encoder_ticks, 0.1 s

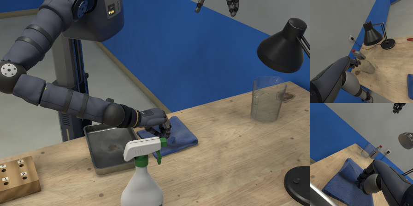R joints -22 65 -11 108 126 -23 -82, 414 -290 938, 29 31 -90, 61 66 43, 0, tips 13 35 124, 19 50 125, 3 50 127, -13 48 122, -28 49 109. L joints 108 5 -81 87 -110 96 -100, 530 -84 1312, 0 0 -100, -100 0 0, 96, tips 15 12 123, 21 -106 124, 4 -106 125, -13 -107 122, -28 -104 102. Torso joints 838. Camera 710 -1238 1640, -28 82 -51, 95 32 0
1803,2786,1923,3273,3480,1787,1116,0,13,35,124,19,50,125,3,50,127,-13,48,122,-28,49,109,3272,2100,1130,3040,798,3144,910,96,15,12,123,21,-106,124,4,-106,125,-13,-107,122,-28,-104,102,838

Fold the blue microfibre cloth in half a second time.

1802,2785,1923,3273,3480,1787,1116,0,16,43,121,20,49,124,4,52,125,-13,55,123,-29,56,110,3272,2100,1130,3040,798,3144,910,96,15,12,123,21,-106,124,4,-106,125,-13,-107,122,-28,-104,102,838
